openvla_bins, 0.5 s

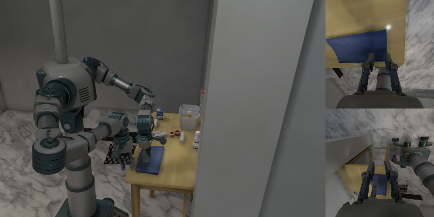R -151 248 1160, 12 91 40, -98 5 17, 28. L -79 246 1372, 5 84 54, -31 53 -79, 28. Base. Camera 909, 4 -90 -43

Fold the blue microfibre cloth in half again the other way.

128 128 128 128 128 128 75 125 152 129 125 104 124 75 128 128 128
